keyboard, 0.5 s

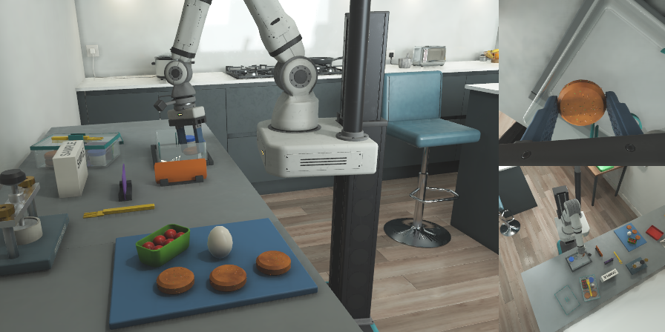R -177 345 1208, 13 99 -9, -80 15 58, 55. Base. Camera 383, -1 32 95, 100 2 0

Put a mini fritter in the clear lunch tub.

> f2 x1
